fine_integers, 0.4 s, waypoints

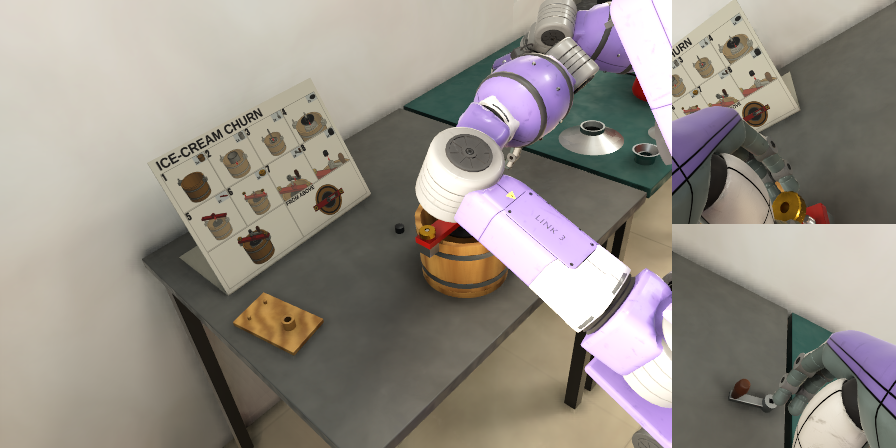R 661 -269 961, 0 0 -100, 97 -26 0, 47, tips 15 16 124, 24 77 125, 7 78 125, -10 40 66. L 523 -59 976, 0 0 -100, -97 -26 0, 20, tips 13 -29 124, 23 -64 125, 5 -64 125, -10 -43 56. Base. Camera -19 678 1557, 66 -44 -61, -64 -76 -14
66093,-26944,96074,-24920,-19101,23,4673,1511,1571,12406,2408,7710,12501,655,7778,12519,-1020,4012,6598,52278,-5885,97607,-24902,19144,-33,1968,1325,-2931,12391,2320,-6359,12463,543,-6441,12492,-1017,-4270,5562,0,0,0

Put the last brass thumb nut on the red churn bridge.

66092,-26942,96075,-24921,-19101,24,4684,1519,1579,12408,2407,7671,12493,659,7792,12523,-1019,4012,6608,52216,-5918,95949,-24911,19136,-24,440,1543,-4944,11659,2187,-5292,12184,544,-5344,11993,-1014,-4224,5570,22,0,0
